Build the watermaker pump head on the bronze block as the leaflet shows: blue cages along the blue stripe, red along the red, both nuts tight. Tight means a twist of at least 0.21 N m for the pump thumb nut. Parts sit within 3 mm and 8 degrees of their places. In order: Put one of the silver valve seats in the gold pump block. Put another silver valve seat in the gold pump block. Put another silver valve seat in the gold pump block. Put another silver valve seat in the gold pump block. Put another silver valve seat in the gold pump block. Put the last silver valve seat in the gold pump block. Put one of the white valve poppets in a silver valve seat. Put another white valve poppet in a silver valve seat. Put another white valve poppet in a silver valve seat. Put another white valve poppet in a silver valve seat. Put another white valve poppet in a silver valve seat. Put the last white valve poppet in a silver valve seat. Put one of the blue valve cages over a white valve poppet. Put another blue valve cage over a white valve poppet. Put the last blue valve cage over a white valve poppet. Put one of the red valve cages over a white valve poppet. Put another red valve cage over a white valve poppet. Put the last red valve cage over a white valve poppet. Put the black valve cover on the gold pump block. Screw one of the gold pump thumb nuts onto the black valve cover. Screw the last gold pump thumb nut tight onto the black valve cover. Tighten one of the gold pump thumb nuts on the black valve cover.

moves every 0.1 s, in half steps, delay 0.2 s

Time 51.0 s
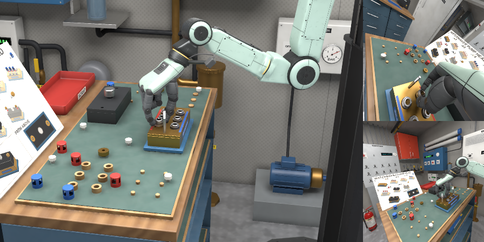C525 R484653587498600499412498453010t520536648i521576650m508554576r487552567e587629624

hold
R500502500
hold
R500502500
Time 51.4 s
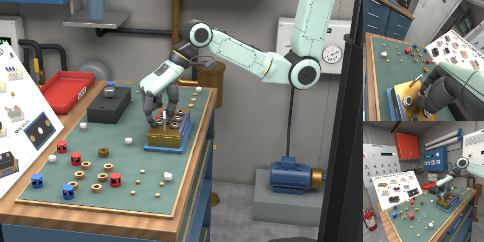C525 R484654588498600499412498453010t520536648i521576650m508554576r487552567e588629624

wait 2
R500502500500498500500t500504499i500496499
R500502500500496500500t500499500i500499500
Ri500501500
Rt500499500
Rt500498500i500501500
